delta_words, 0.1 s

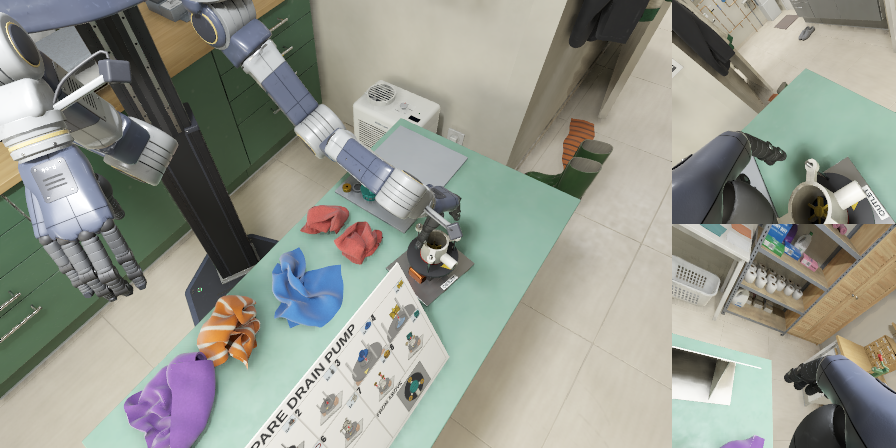R -296 439 284, 0 100 0, 44 0 -90, 96, tips 15 -12 123, 21 106 124, 4 106 125, -13 107 122, -28 104 102. L 165 792 525, 0 100 -1, -75 0 -66, 96, tips 15 13 123, 23 -101 126, 6 -106 125, -10 -40 66, -21 -39 60. Base. Camera 966, -6 82 57, 100 7 0

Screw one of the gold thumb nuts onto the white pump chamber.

R right 0 tipaway 0 L left 1 up 2 away 2 tipaway 0 close 2t500492502i501506500m500509500r500500500l500499499 B500500500
